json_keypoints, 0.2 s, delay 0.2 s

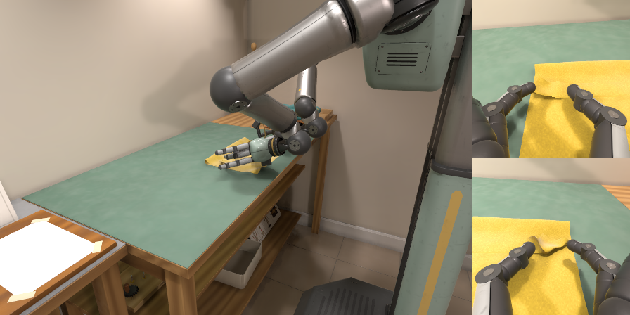R 500 -127 858, 95 -4 -32, 0 -99 13, 43, tips 0 -31 145, 23 102 129, 0 29 146, -23 102 129. L 503 86 858, 95 4 -31, -1 -99 -14, 42, tips 0 31 145, 23 -102 130, 0 -29 146, -23 -100 131. Base. Camera 42 884 1207, 46 -81 -36, -87 -49 -1
{"right": {"points": [386.6, -122.5, 896.3, 500.3, -96.1, 854.2, 500.5, -158.3, 862.7], "thumb": [0.0, -31.1, 144.8], "index": [23.0, 102.4, 129.2], "middle": [0.0, 29.3, 146.3], "ring": [-23.0, 102.1, 129.4]}, "left": {"points": [389.1, 81.9, 896.0, 502.7, 55.6, 854.1, 503.1, 117.0, 862.6], "thumb": [0.0, 30.7, 144.9], "index": [23.0, -101.6, 129.8], "middle": [0.0, -29.0, 146.2], "ring": [-23.0, -100.5, 131.1]}, "base": [0.0, 0.0, 0.000]}

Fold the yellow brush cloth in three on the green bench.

{"right": {"points": [365.8, -124.1, 909.5, 477.4, -98.2, 862.2, 477.5, -159.8, 869.3], "thumb": [0.0, -30.7, 144.8], "index": [23.0, 102.4, 129.4], "middle": [0.0, 29.8, 146.4], "ring": [-23.0, 102.4, 129.2]}, "left": {"points": [367.3, 83.4, 910.5, 478.8, 56.9, 863.2, 479.0, 118.7, 870.0], "thumb": [0.0, 30.8, 144.8], "index": [23.0, -102.0, 129.3], "middle": [0.0, -29.1, 146.1], "ring": [-23.0, -103.7, 127.9]}, "base": [0.1, 0.0, 0.000]}
